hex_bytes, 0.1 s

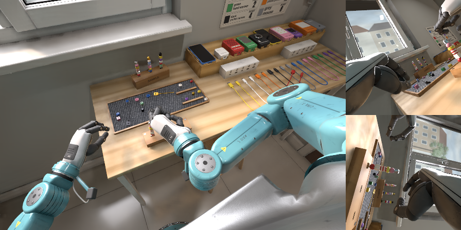R -15 407 315, 10 41 91, -90 -35 26, 10, tips 17 29 106, 17 65 108, 6 43 74. L -223 468 280, 32 59 75, 0 79 -62, 2, tips 15 -38 124, 21 -55 125, 4 -56 125. Base. Camera 523, 0 80 60, 100 0 0

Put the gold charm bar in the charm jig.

7D8814869875875882E6480080F7F6800800800800800800800800800800800800F9B800800800800800800800800800800800800
